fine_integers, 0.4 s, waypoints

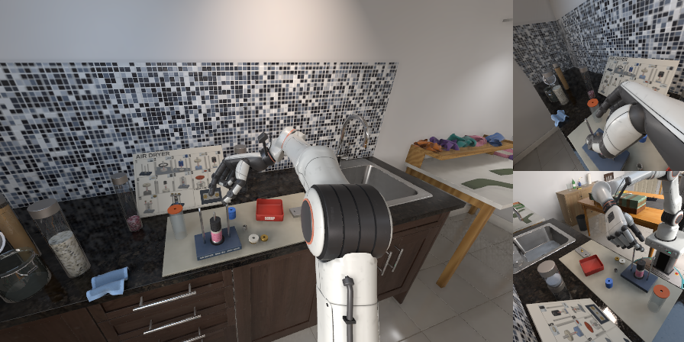R 636 121 222, -39 60 -70, 84 55 0, 28, tips 22 32 176, 22 101 178, 9 62 105, -14 57 94, -30 55 84. Camera 31 135 618, 86 -20 -46, -23 -97 0
63589,12116,22191,-11420,-21044,-4788,2831,2162,3212,17646,2181,10128,17845,918,6218,10475,-1419,5711,9395,-3021,5534,8448

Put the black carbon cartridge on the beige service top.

63841,13940,17398,-10990,-21178,-4709,2880,2174,3170,17647,2172,10100,17840,912,6228,10418,-1428,5757,9346,-3014,5577,8395
